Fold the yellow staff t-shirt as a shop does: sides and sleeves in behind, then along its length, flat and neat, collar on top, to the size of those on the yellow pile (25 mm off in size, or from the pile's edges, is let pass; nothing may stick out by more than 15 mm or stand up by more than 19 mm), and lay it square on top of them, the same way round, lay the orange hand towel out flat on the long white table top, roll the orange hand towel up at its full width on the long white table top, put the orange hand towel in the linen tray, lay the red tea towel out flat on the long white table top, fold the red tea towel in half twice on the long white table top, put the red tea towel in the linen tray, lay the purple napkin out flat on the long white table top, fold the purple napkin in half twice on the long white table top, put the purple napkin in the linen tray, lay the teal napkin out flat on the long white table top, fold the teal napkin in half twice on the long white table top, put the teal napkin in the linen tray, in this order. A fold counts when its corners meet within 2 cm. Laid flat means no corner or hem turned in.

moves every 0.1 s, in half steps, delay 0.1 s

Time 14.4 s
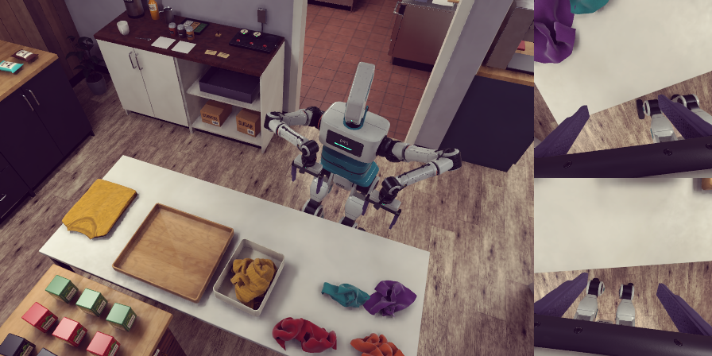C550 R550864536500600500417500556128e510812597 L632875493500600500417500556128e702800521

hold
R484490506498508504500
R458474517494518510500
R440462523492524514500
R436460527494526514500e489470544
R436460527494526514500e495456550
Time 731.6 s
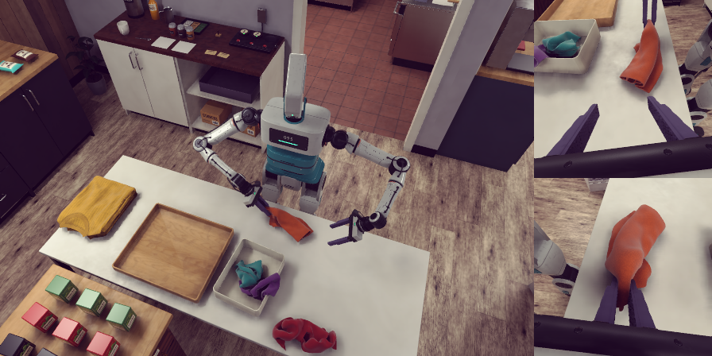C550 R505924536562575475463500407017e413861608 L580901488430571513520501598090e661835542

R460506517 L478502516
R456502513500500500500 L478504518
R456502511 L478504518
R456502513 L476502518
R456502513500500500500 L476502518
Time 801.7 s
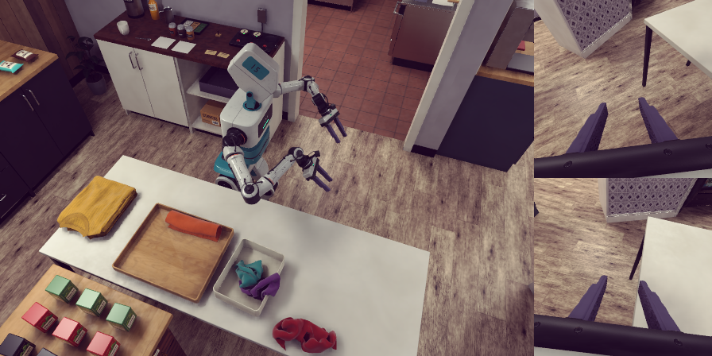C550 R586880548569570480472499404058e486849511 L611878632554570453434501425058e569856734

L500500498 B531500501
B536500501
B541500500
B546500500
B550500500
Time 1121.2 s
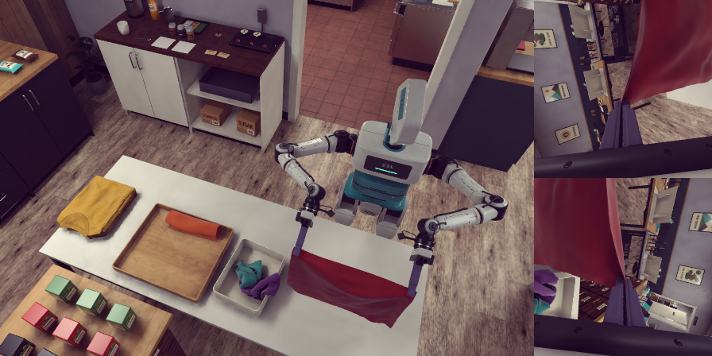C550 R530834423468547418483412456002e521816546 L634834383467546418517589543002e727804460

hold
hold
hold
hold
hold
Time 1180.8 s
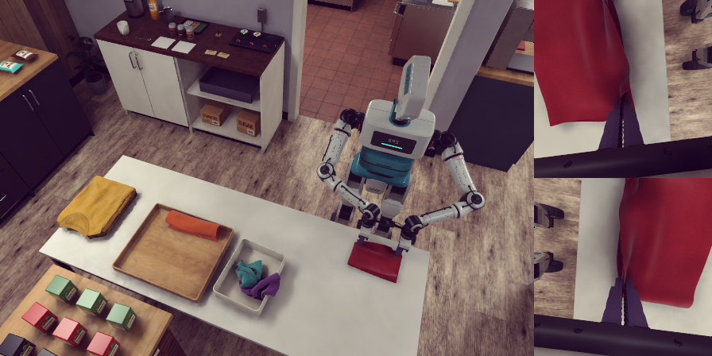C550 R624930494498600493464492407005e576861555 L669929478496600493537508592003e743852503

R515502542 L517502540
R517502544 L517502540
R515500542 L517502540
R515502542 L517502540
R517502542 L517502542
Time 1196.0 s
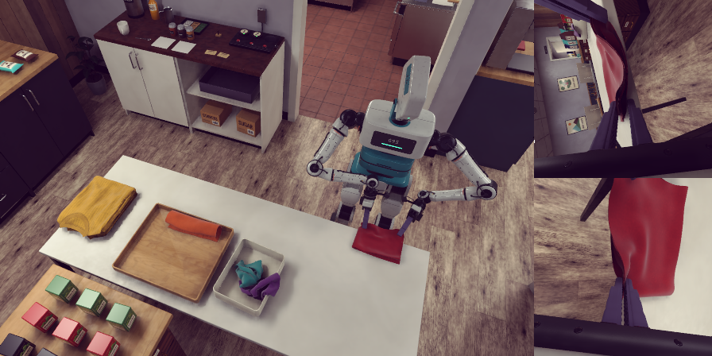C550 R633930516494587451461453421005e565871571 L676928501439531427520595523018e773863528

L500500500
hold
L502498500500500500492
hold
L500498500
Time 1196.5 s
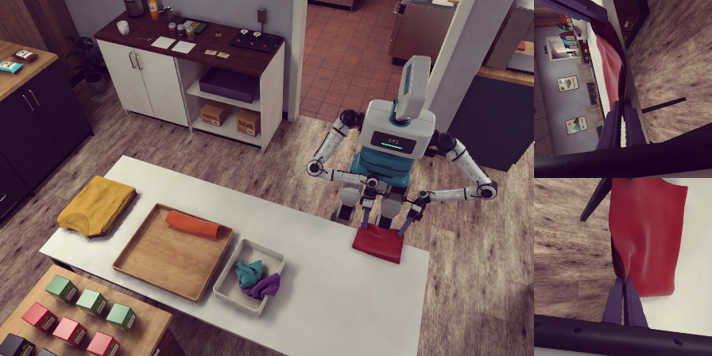C550 R633930516494587451461453421005e565871571 L676928501439531427520595523007e773862528

hold
hold
L500500498500500500497
hold
hold
hold
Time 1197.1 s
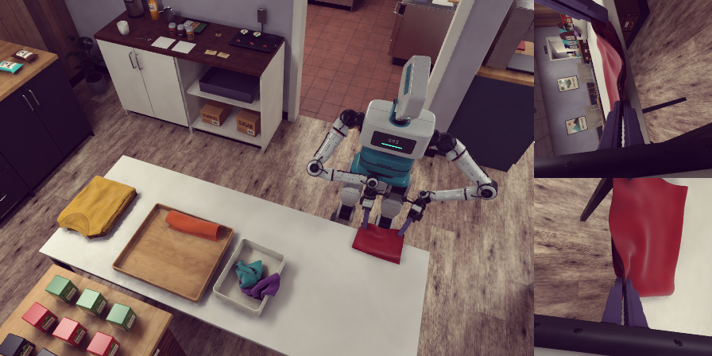C550 R633930516494587451461453421005e565871571 L676928501439531427520595523005e773862528

hold
L502500500500500500490
hold
L500500502
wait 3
R496486494496500502500 L496488494504500500500
R494474488494500502500 L494478486508500498500
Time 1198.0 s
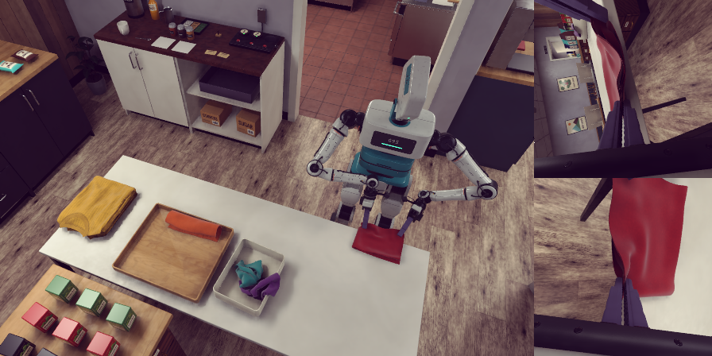C550 R633930516494587451461453421005e565871571 L676928501439531427520595524004e774861528

R492470486494502502500 L494474484510500496500
R492470486494502504500 L496474484510500496500
R494468486492500504500 L496472484510500496500
R494468484492500502500 L494472484510500496500
R490466480494502502500 L492468480510500496500
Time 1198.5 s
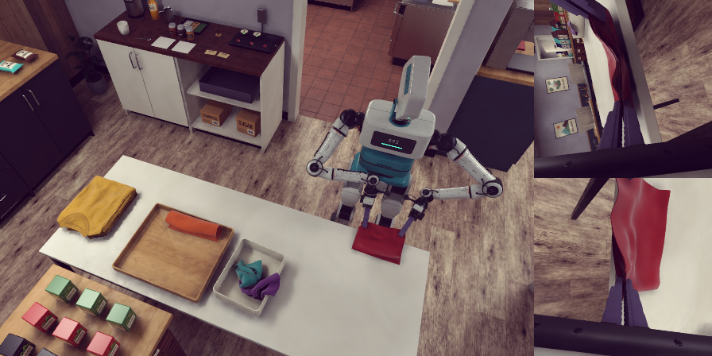C550 R631921512492583446462447424005e564868569 L675920497440540430524592532004e777854527

R488462478494502502500 L488464476510500496500
R486460476494500502500 L486462474510500496500
R486460476494500502500 L486460474510500496500
R486460476494502502500 L486460476510500496500
R486460474494502502500 L488460474510500496500
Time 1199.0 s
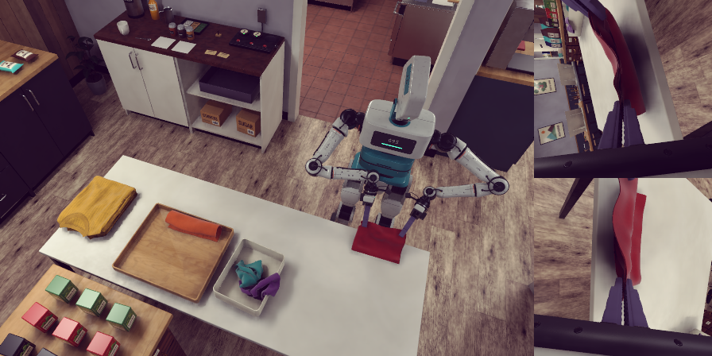C550 R627910506490580441463442428005e563863566 L671910490442549435527587541004e778847524

R486460474494500502500 L488462476512500496500
R484460474494500504500 L486460476512500496500e492468480
R482460478496502502500 L482460480510500496500e486472476
R478460480494502502500e486472496 L478462482508500498500e482480476
R476462482494500502500 L476462482508498498500
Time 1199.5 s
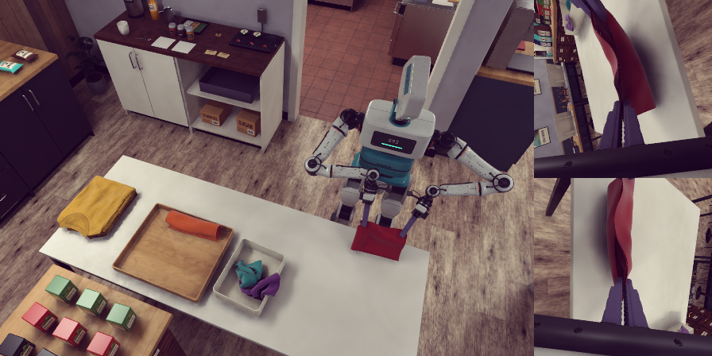C550 R622899499487577438463438431005e560857564 L667899484444557440531582549004e775839518

R476462482494500502500 L476460480508498498500
R476460482494502502500 L474460482506500496500
R476460482494502502500 L476460482506500496500
R476460482494500502500 L476460482508500498500
R476460484494500502500 L476460482508500498500
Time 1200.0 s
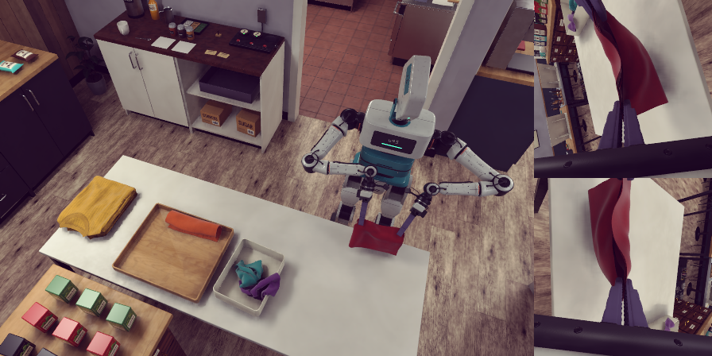C550 R616889494485573434464434435005e556852565 L660888479446563444532577555004e769834512

R474456486496500502500 L472458486
R468454489496502502500 L470454491
R466452491496502502500 L468452491502500500500
R468452491494500502500 L468452491
R468452491496500502500 L468452493e466470479
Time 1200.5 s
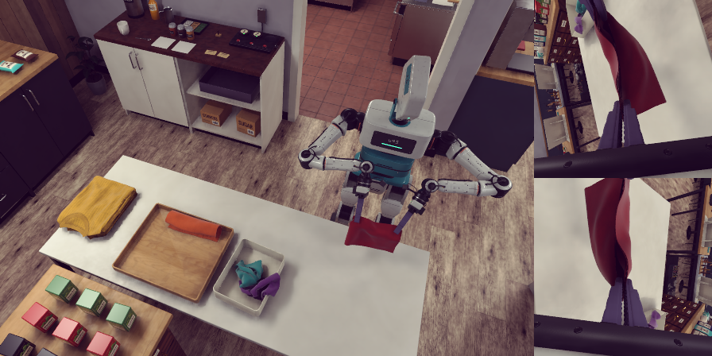C550 R607876491484570431465430438005e551845567 L652876476447565446533575557004e761828505

R468450491496502502500 L468452493
R468452491496502502500 L468452493
R470454493496500502500 L470456493502500498500
R480472496496500502500 L482472496
L494490498
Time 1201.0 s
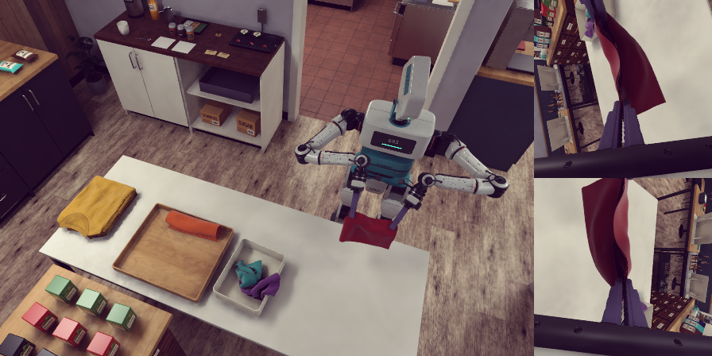C550 R599863489482568428466428440005e548840570 L643863474447566447534574558004e752821501

hold
hold
hold
hold
hold
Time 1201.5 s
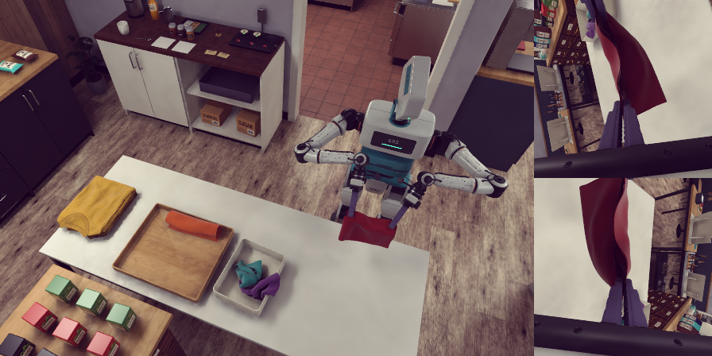C550 R599863489482567428466427441005e548840570 L643863474447566447534574558004e752821501

hold
hold
hold
hold
hold
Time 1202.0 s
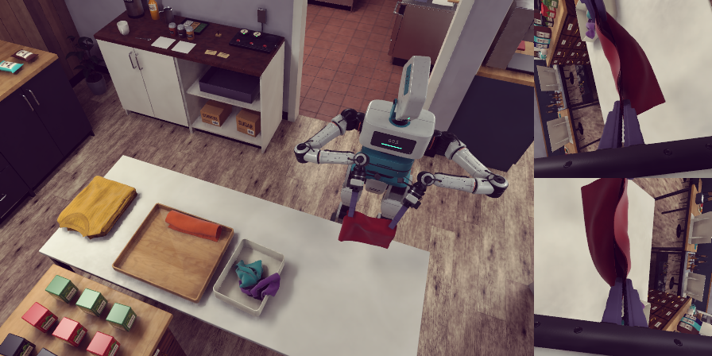C550 R599863489482567428466427441005e548840570 L643863474447566447534574558004e752821501

hold
hold
hold
hold
B500500499
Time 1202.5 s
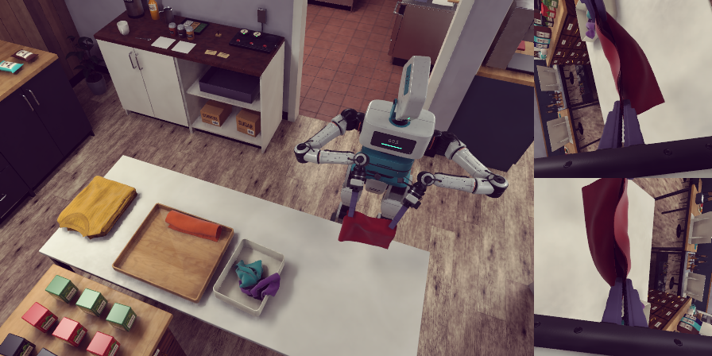C550 R599863489482567428466427441005e548840570 L643863474447566447534574558004e752821501

B501500495
B501500488
B502500480
B503500473
L498500502 B504500467
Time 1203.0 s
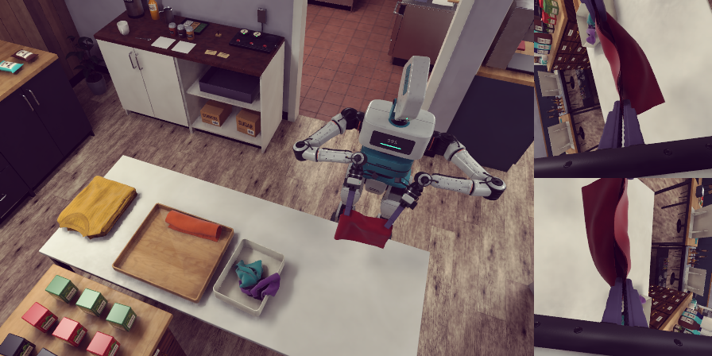C550 R592863492478567429462427443005e546840576 L635863475444566450537574556004e746821496

R498500500 B505500461
B506500454
L498500500 B506500448
B507499443
B507499438
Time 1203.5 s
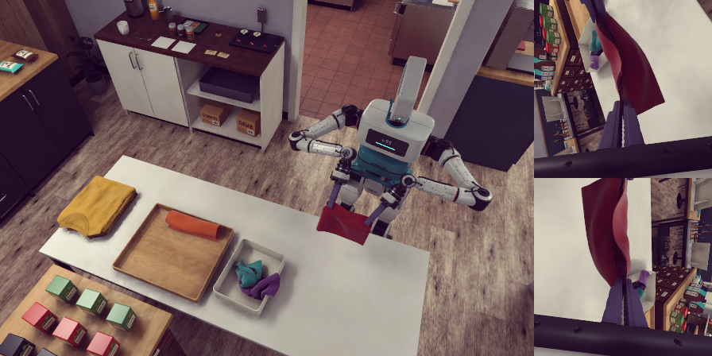C550 R571863505465567434453427451005e541840597 L610863481436566461547574548004e723821481

B508499433
R498500502 B508500429
B509500426
B509499423
B509499421
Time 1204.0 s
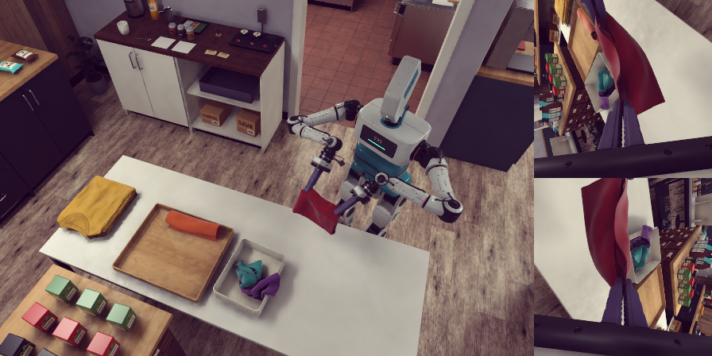C550 R545863532449567446441427465005e541840629 L576863498428566480558574534004e684821467

B509499419
R500500500500502500500 B510500418
R500500500 B510500417
L500500500 B510499417
B510499418
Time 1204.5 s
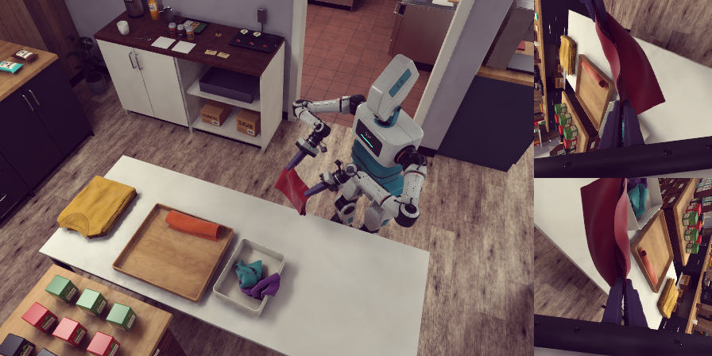C550 R525863570434567465433427486005e552840663 L544863527425566503566574514004e637821465

B509499420
B509499422
B509499425
B509500428
B508500431
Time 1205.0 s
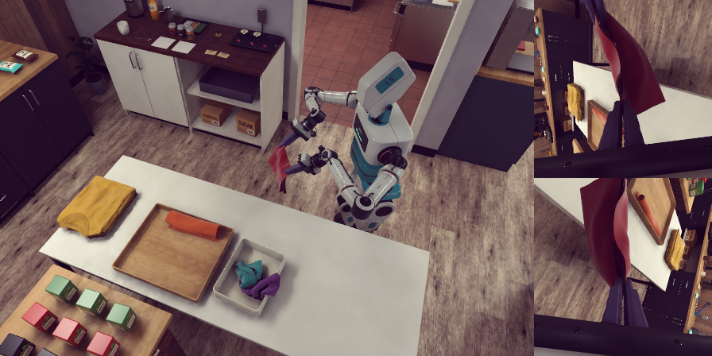C550 R519863610427567486432427506005e571840690 L524863563429566525567574494004e595821476

B507500435
B507499441
B507499446
R500500498 B506500451
B505500457
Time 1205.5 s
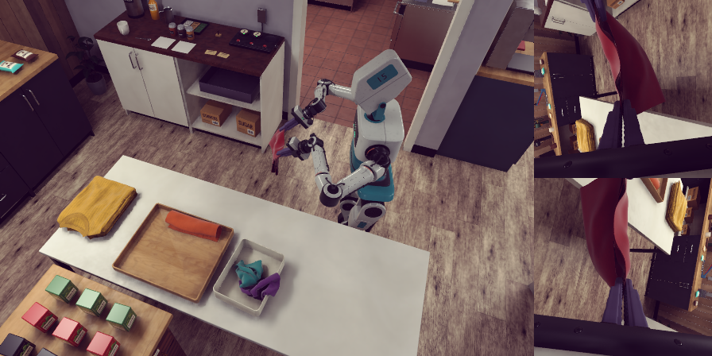C550 R522863640426567502435427521005e590840707 L517863593437566540564574479004e566821492

R500498498500500500500 B504500464
L500500498 B503500471
L500500498 B503500477
R500500498 B502500484
L500500498 B501500491
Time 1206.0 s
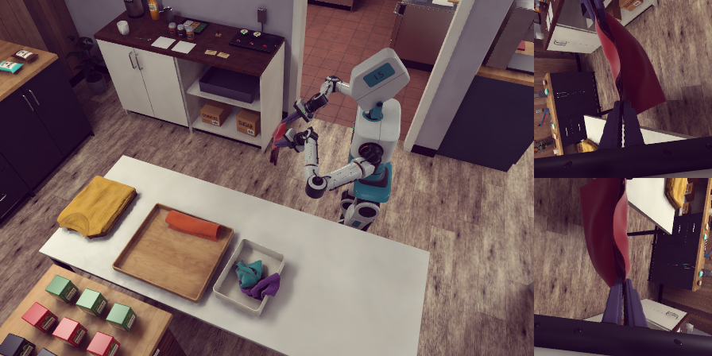C550 R525863653426567510437427528005e600840713 L516863607441566546562574473004e554821502

R500500498 B501500498
B504500500
B510500500
B516500500
B521500500
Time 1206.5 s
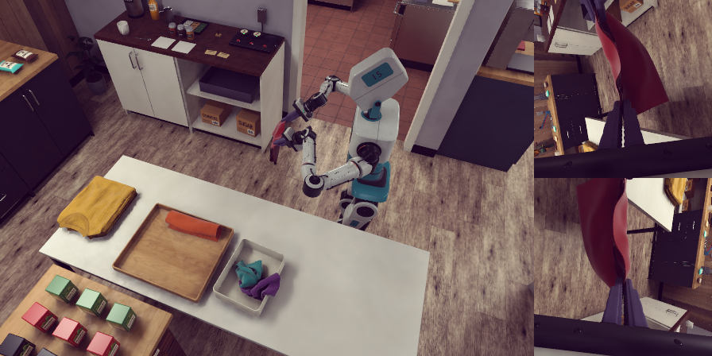C550 R522863654426567511438427528005e597840714 L512863609441566547561574473004e550822503

B526500500
B532500500
B537500500
B541500500
B545500500
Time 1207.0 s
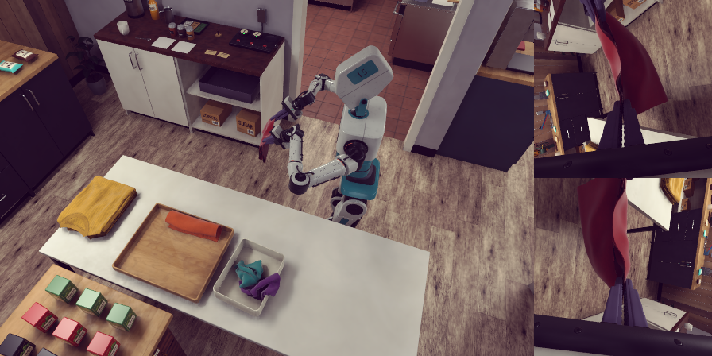C550 R504863659427567511438427528005e579840718 L494863613441566547561574472004e533822508

B549500501
B553500501
B557500500
B560500500
B563500500
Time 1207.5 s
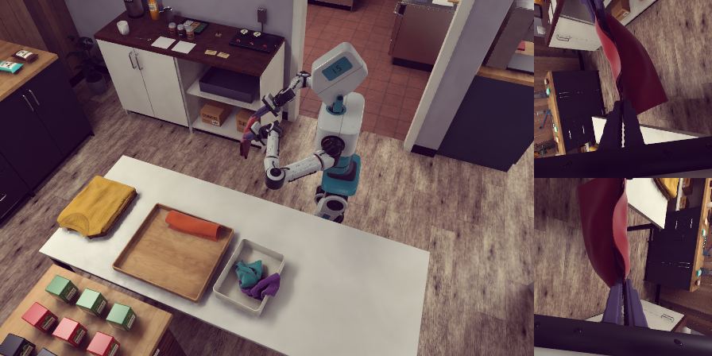C550 R475863667427567510437427528005e550840726 L465863621441566547561574473004e504822516

B566500500
B568500500
B570500500
B572500500
B572500501
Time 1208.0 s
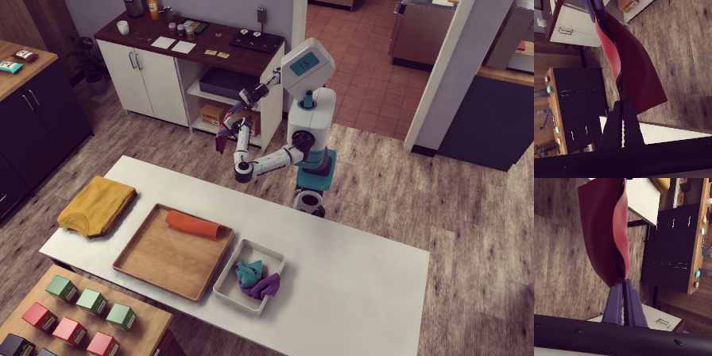C550 R438863676427567510437427528005e513840736 L429863631441566547561574473004e467822525

B573500501
B573500500
B573500500
B572500500
B571500500
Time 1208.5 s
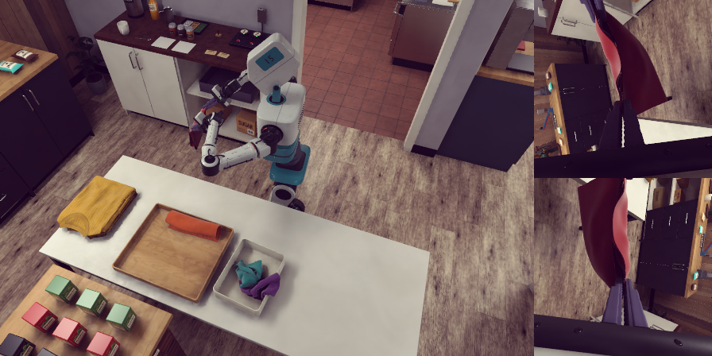C550 R399863687427567510437427528005e474840746 L389863641441566547562574473004e428822536

B569500500
B568500500
B566500501
B563500501
B559500500
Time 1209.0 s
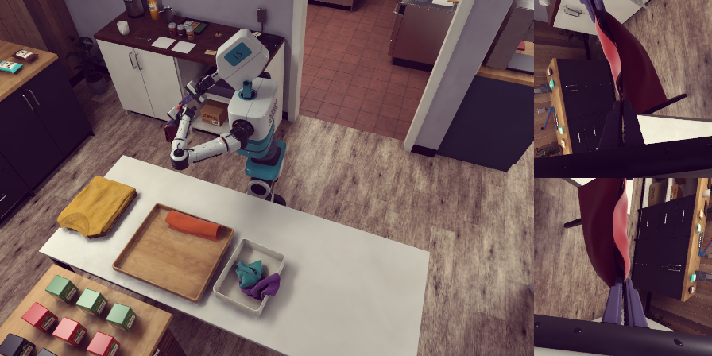C550 R363863696427567510437427528005e438840755 L353863650441566546562574473004e393822545

B556500500
B553500500
B549500500
B545500500
B540500500
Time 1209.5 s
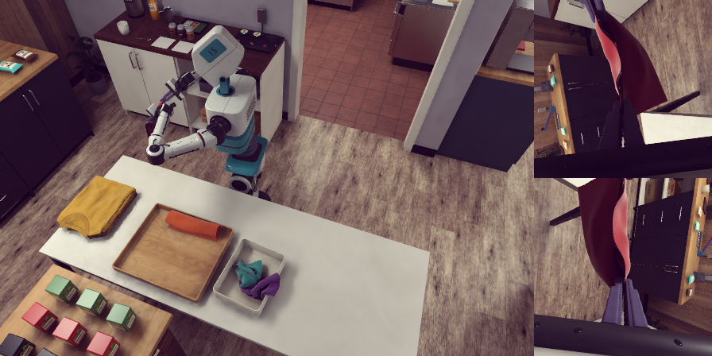C550 R335863703427567510437427528005e411840763 L326863658441566547562574473004e365822552

B535500500
B530500500
B526500500
B520500500
B515500500
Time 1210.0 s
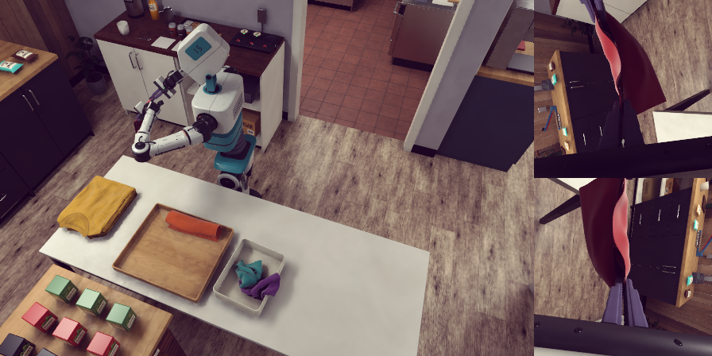C550 R320863707427567510437427528005e395840767 L311863662441566547562574473004e350822556

B509500500
hold
B501500504
B501500510
B502500517
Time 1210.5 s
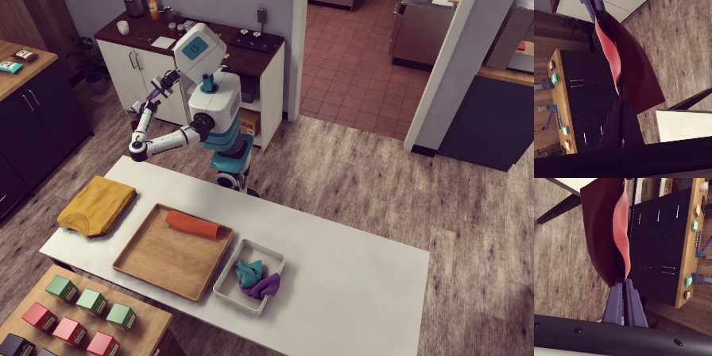C550 R317863706426567509437427527005e391840767 L308863660440566546562574474004e348822556

B503500524
R500500498 L500500498 B503500531
B504500538
R500500498500498500500 B505500544
L500500498 B505501550
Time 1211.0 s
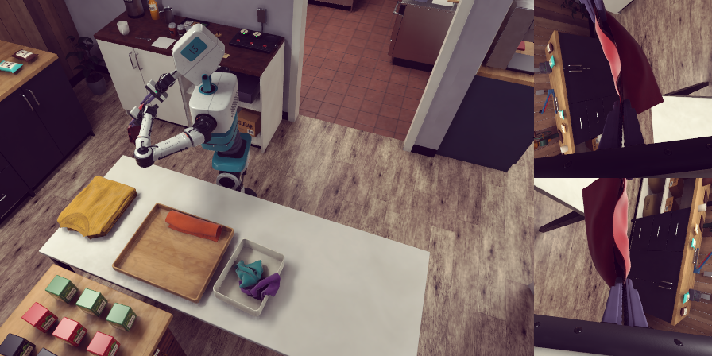C550 R309863690426567499434427518005e375840760 L306863643435566538565574482004e360822545

B505501556
R500498498 B506500561
B506500566
B507500570
B507501574
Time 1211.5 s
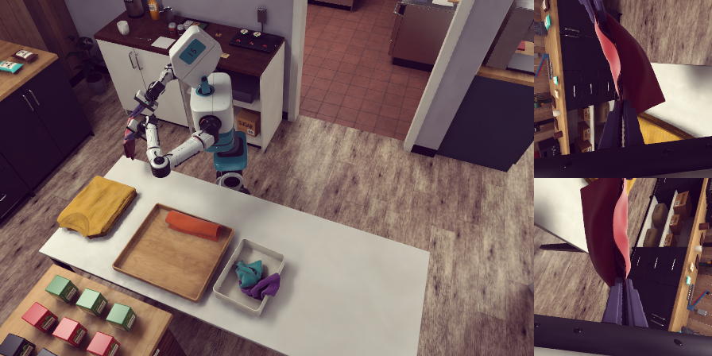C550 R300863657428567481431427502005e348840741 L309863612428566521567574498004e384822528

L500500498 B507501577
B508501579
B508500580
R500500500 L500500500 B508500582
B508500583
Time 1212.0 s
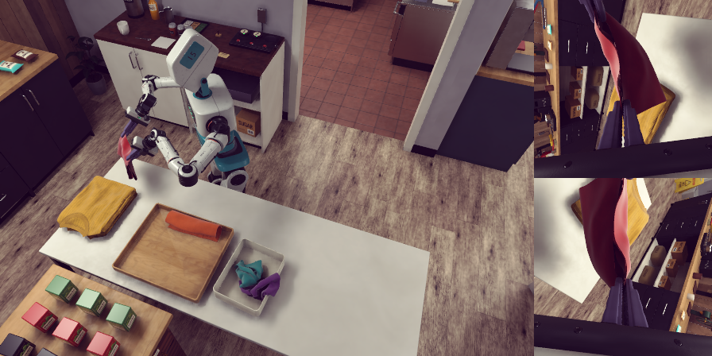C550 R300863614437567461434427481005e320840709 L322863573425566499565574518004e420822517

B508501583
B508501581
B508501580
L500500500500498500500 B507500578
B507500575
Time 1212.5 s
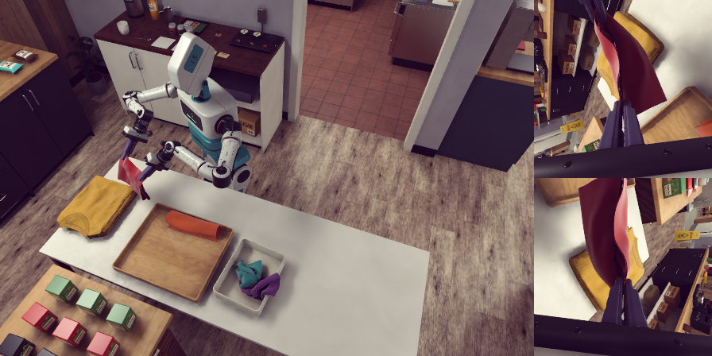C550 R314863573452567443443427462005e304840669 L348863540429566475556574537004e458822517

B507501572
B507501569
L500500500 B506500564
B506500559
B505500553
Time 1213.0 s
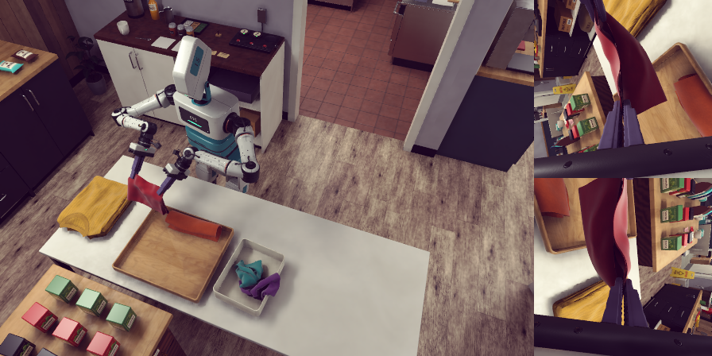C550 R335863543468567433455427449005e300840633 L375863521438566458544574550004e487822526

B505500547
R500500502 B504500541
R498500502 L498500500 B503500535
B502500528
B502500521
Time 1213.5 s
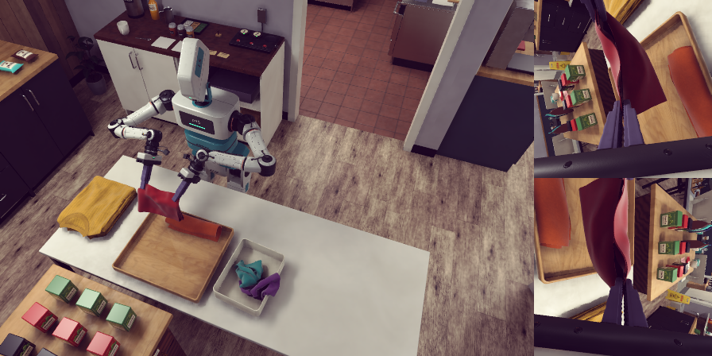C550 R350863529479567429463427442005e302840613 L393863513445566449536574556004e503822534

B502500514
R498500502 L498500502500502500500 B501500507
hold
hold
hold
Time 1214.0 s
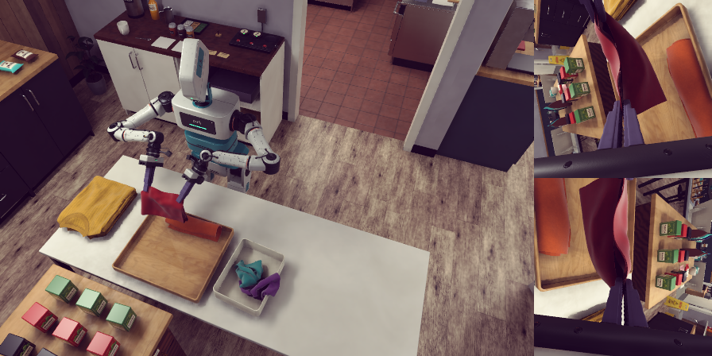C550 R352863527481567428464427441005e303840610 L396863512446566448536574557004e506822536

hold
hold
hold
hold
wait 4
R490500472 L490502470
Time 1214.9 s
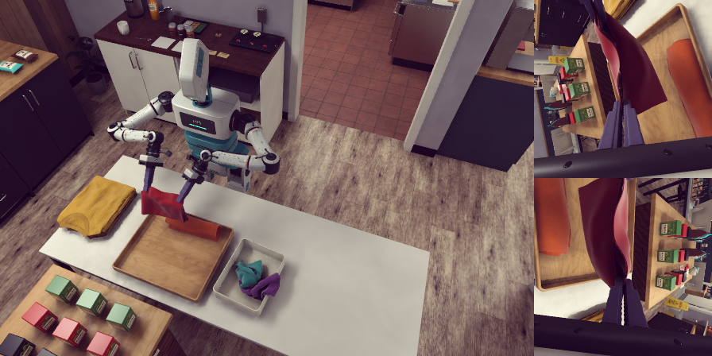C550 R352863527481567428464427441005e303840610 L396863512446566448536574557004e506822536

R481502442498500500500 L479502440498498500500
R477504430498498500500 L477504426498498502500
R479504432496498502500 L477502428498498502500
R479502434496498502500 L477502430496498502500
R477502434 L475502432496498502500
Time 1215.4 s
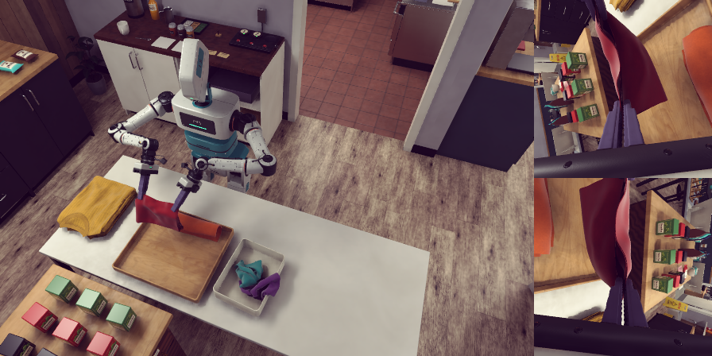C550 R347864512481566428465426442005e306840606 L390863495446565447535575557004e500823534

R475504432498498502500 L477504430498498502500e468500491
R477506432496498502500 L477504428498496502500e468498493
R479516436e516506482 L477516430496498502500
R481528438494500502500e518510484 L477528430494500502500
R481530440492500502500 L477532430
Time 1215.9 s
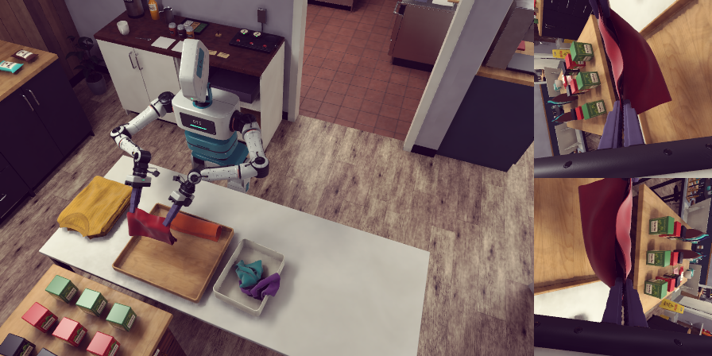C550 R340867494480565426466425443005e310841601 L384866476446563444533577555004e491824531

R483536442494500502500 L477536432496498502500
R481534440496500502500 L477534432494498502500
R481536444496500502500 L479534434494500502500
R487540458 L485540452496500502500
R494546474496500500500 L490546472
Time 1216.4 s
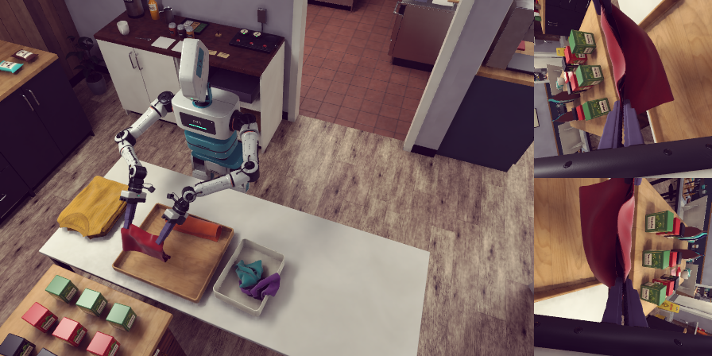C550 R335877478479562424467422446005e317844596 L377876458445560442532579552004e479831530

R494550482 L494550480
R496550486 L494552484
R500548496502500500500 L498546496502500500500
R504542508504500498500 L504540510
R506538514504498498500 L506538516504500498500
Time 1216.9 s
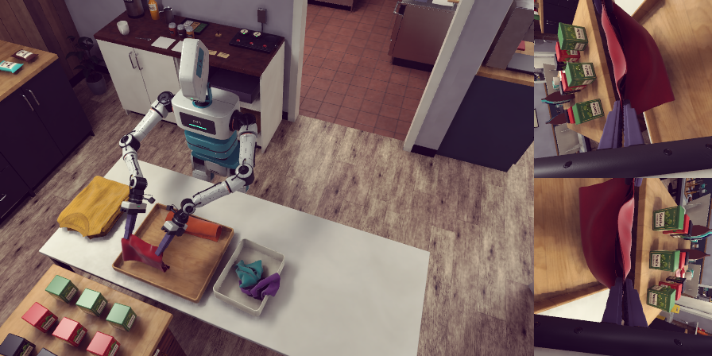C550 R334890475479562424467422446005e320850596 L376889455445560442532579553004e476837531

R506538516504498500500 L506540518506500498500
R508536522506498498500 L508536524508500498500
R510534530508500498500 L515534534508500498500
R511530534506500498500 L517530540510500496500
R513532536506498498500e486506516 L517532540512500496500
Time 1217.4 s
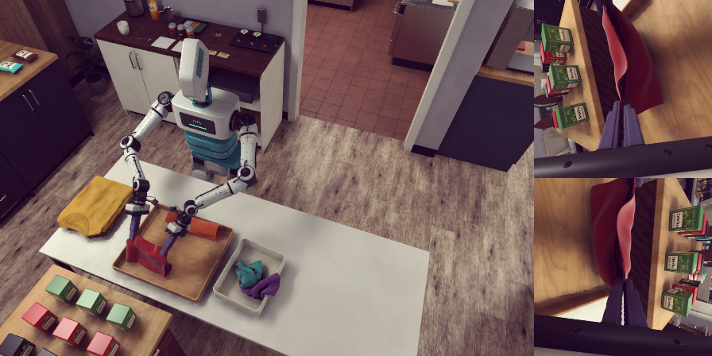C550 R336900481481566427466426442005e318854599 L379899462447565446533575557004e479841532

R513532534508498496500e488504514 L515532540512500496500
R513532534508498496500e490510512 L517532538510498496500
R513532532508500498500 L515532536508500496500
R510532528506500498500 L513532534508500496500e512502502
R510530526506498498500 L513530532508500498500
